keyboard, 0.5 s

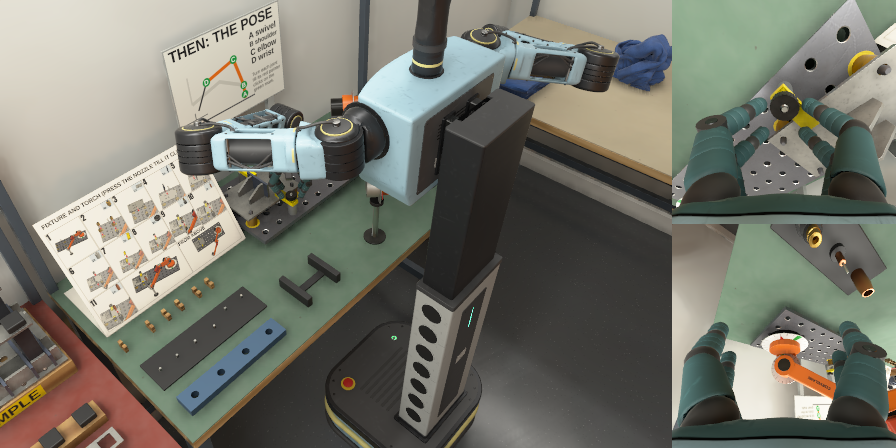R 310 946 1479, -50 87 6, -12 0 -99, 112, tips 19 -66 131, 19 66 131, -19 66 131, -19 -66 131. L -125 1029 1167, 1 100 0, -100 1 -6, 35, tips 19 26 131, 19 -25 131, -19 -25 131, -19 25 131. Base. Camera 1987, 0 70 71, 100 1 0

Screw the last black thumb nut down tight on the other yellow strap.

L> a12 s13 q60
